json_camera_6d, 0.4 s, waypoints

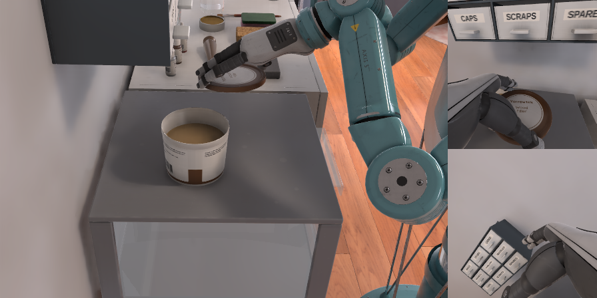R 124 -438 979, -23 46 -86, -97 -22 13, 96, tips 15 -12 123, 21 106 124, 4 106 125. L 30 -138 865, -35 31 88, 85 -28 44, 96, tips 13 -3 126, 24 -125 114, 5 -129 120. Camera 1413, 3 -81 -58
{"right": {"position": [0.124, -0.438, 0.979], "rotation": [0.130, -0.859, -0.495, -0.965, -0.223, 0.134], "gripper": 0.096, "thumb": [0.015, -0.012, 0.123], "index": [0.021, 0.106, 0.124], "middle": [0.004, 0.106, 0.125]}, "left": {"position": [0.030, -0.138, 0.865], "rotation": [-0.382, -0.909, 0.169, 0.854, -0.276, 0.442], "gripper": 0.096, "thumb": [0.013, -0.003, 0.126], "index": [0.024, -0.125, 0.114], "middle": [0.005, -0.129, 0.120]}}

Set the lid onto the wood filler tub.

{"right": {"position": [0.124, -0.438, 0.978], "rotation": [0.130, -0.859, -0.495, -0.965, -0.223, 0.134], "gripper": 0.096, "thumb": [0.015, -0.012, 0.123], "index": [0.021, 0.106, 0.124], "middle": [0.004, 0.106, 0.125]}, "left": {"position": [-0.018, -0.093, 0.816], "rotation": [-0.457, -0.880, 0.126, 0.788, -0.335, 0.517], "gripper": 0.094, "thumb": [0.012, -0.018, 0.127], "index": [0.023, -0.125, 0.114], "middle": [0.006, -0.113, 0.126]}}
